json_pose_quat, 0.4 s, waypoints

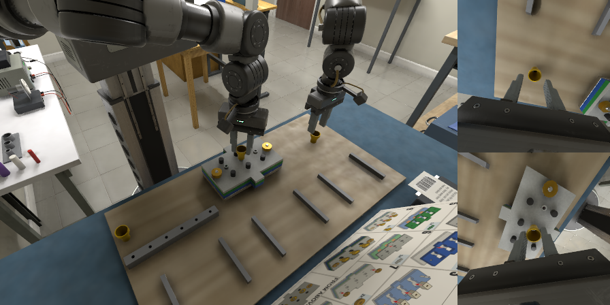R 478 32 99, 0 0 -100, -86 -51 0, 28. L 549 291 72, 0 0 -100, -13 -99 0, 42. Camera 799 -312 554, -52 48 -71, 68 73 -1
{"right": {"position": [0.478, 0.032, 0.099], "rotation": [0.002, 0.868, -0.496, -0.001], "gripper": 0.028}, "left": {"position": [0.549, 0.291, 0.072], "rotation": [0.002, -0.998, 0.064, 0.002], "gripper": 0.042}}

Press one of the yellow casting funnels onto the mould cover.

{"right": {"position": [0.478, 0.032, 0.091], "rotation": [0.002, 0.918, -0.398, -0.001], "gripper": 0.000}}
